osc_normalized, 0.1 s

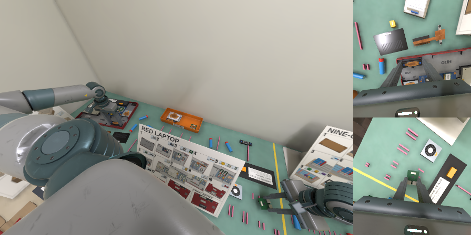R 409 -215 40, -3 14 -99, 76 65 7, 32. L 227 688 42, 0 0 -100, -47 88 0, 69. Base. Head 40 49. Camera 113 52 658, 50 43 -75, 64 -76 0

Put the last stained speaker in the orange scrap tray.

[0.000, 0.000, 0.000, 0.000, 0.000, 0.000, 1.00, 0.001, 0.001, 0.008, 0.000, 0.000, 0.000, 0.08, 0.000, 0.000, 0.000, 0.000, 0.000]
